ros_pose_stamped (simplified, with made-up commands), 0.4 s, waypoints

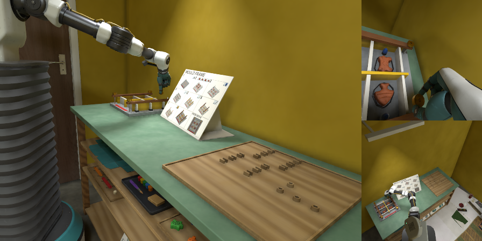R 402 -670 900, 0 0 -100, 100 -8 0, 11, tips 16 28 124, 15 65 125, 7 45 63, -10 43 56, -22 41 51. Base. Camera -1048 -720 1126, 96 -5 -27, -4 -100 5
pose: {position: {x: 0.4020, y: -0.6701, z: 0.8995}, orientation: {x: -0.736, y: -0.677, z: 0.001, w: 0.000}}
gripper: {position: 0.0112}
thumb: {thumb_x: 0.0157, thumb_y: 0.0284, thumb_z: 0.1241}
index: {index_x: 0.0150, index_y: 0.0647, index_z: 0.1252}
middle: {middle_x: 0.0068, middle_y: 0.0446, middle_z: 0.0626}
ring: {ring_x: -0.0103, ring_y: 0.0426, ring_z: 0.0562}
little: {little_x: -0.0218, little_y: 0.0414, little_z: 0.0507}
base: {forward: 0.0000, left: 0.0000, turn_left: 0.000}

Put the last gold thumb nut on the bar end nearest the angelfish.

pose: {position: {x: 0.3947, y: -0.6928, z: 0.8997}, orientation: {x: -0.737, y: -0.676, z: 0.000, w: 0.001}}
gripper: {position: 0.0000}
thumb: {thumb_x: 0.0168, thumb_y: 0.0473, thumb_z: 0.1182}
index: {index_x: 0.0180, index_y: 0.0466, index_z: 0.1193}
middle: {middle_x: 0.0068, middle_y: 0.0447, middle_z: 0.0627}
ring: {ring_x: -0.0106, ring_y: 0.0421, ring_z: 0.0560}
little: {little_x: -0.0210, little_y: 0.0406, little_z: 0.0512}
